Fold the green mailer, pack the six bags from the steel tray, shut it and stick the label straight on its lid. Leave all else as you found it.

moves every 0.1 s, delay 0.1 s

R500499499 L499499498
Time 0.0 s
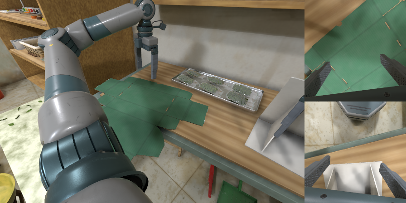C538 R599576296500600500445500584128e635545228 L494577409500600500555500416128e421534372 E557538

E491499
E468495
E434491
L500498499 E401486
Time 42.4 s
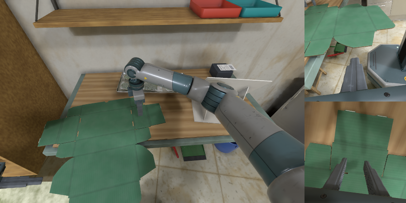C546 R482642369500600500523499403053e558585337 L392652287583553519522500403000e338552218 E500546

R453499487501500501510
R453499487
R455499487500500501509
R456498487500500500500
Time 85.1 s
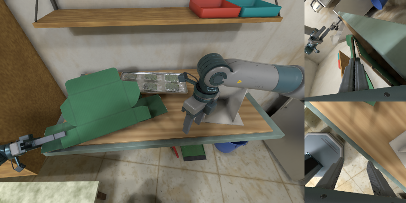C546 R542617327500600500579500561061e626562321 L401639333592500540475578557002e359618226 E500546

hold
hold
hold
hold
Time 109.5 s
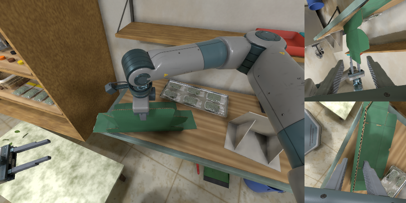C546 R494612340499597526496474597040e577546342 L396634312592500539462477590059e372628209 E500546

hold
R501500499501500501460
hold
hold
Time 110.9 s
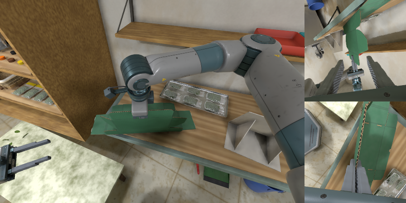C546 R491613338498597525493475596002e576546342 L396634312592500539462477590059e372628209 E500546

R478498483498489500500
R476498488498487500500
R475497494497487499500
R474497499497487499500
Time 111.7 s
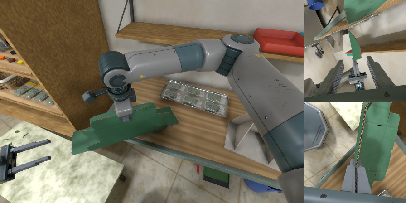C546 R474612335493598517464482591002e561547342 L396634312592500539462477590059e372628209 E500546

R490498508498489499500
R497498505
R500498503500497500500
hold
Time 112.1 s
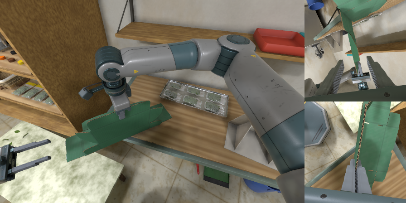C546 R471611337492599514455484588002e560547342 L396634312592500539462477590059e372628209 E500546

hold
hold
R503499501500497500500
R505498505499494500500
R509498509498489499500
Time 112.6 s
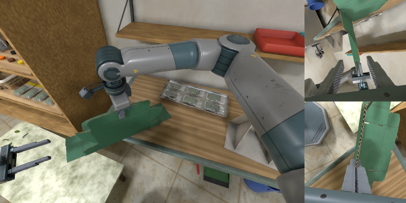C546 R471611338492599514453484587002e561547342 L396634312592500539462477590059e372628209 E500546

R512498512498485499500
R514499513499483499500
R515499514500482500500
R515499514500482500500
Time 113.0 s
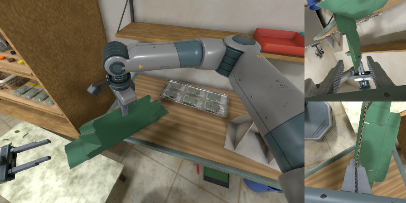C546 R474611341491599511441486579002e565548342 L396634312592500539462477590059e372628209 E500546

R515499515500482500500
R515499517500482500500
R515500518501482500500
R514499519501482500500
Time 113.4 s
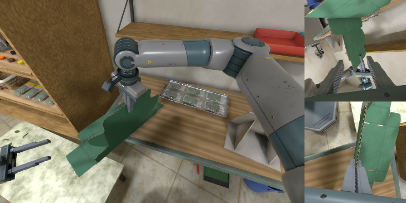C546 R479611347489599509425486565002e571549342 L396634312592500539462477590059e372628209 E500546

R513499518501482500500
R514498518500482500500
R515499518501482500500
R517499518501482500500
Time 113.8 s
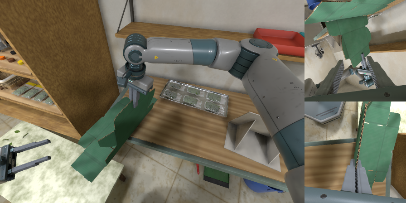C546 R483611354487599506412486545002e577550342 L396634312592500539462477590059e372628209 E500546

R519499518501483500500
R521499517500483500500
R522499517501483499500
R522499517501482499500
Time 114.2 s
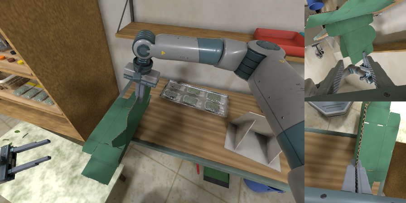C546 R489611360486599504405486526002e583551341 L396634312592500539462477590059e372628209 E500546

R522499517501482500500
R522499518500482500500
R521499517500482500500
R519499517501482500500
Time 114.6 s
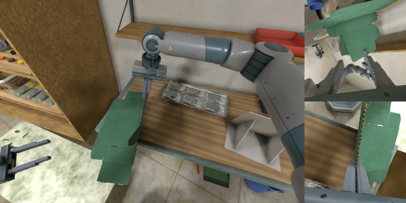C546 R496611366486599501401486505002e587552340 L396634312592500539462477590059e372628209 E500546

R517499516501482500500
R515499515501482500500
R514498515501482499500
R513498515501482499500
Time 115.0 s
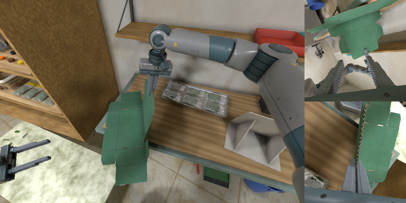C546 R501611371486599498402485486002e589552339 L396634312592500539462477590059e372628209 E500546

R513498515501482499500
R512499514501482500500
R511499514501482500500
R510499513501482500500
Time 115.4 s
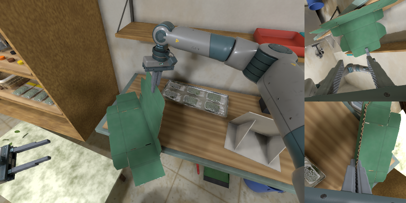C546 R505611377487599495408486463002e588552339 L396634312592500539462477590059e372628209 E500546

R509498513500482500500
R508498512500482500500
R507499511501482500500
R507499510501482500500
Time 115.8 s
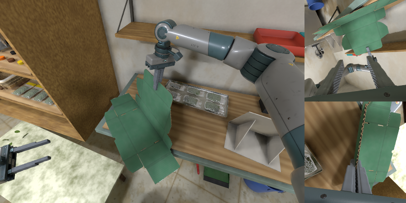C546 R508611382488599492417486447002e587552340 L396634312592500539462477590059e372628209 E500546

R506500509501482500500
R505499508500482500500
R504500506501484500500e486519503
R504499504501490500500e489524502
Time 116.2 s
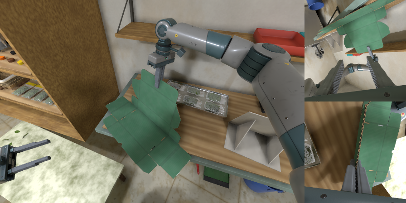C546 R509611385490599490430486430002e584552340 L396634312592500539462477590059e372628209 E500546

hold
hold
hold
hold
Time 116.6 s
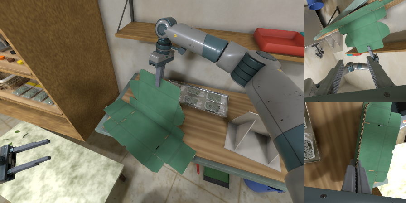C546 R510611386491599490436486424002e582558340 L396634312592500539462477590059e372628209 E500546

R501499499500499500500
hold
hold
R501499498
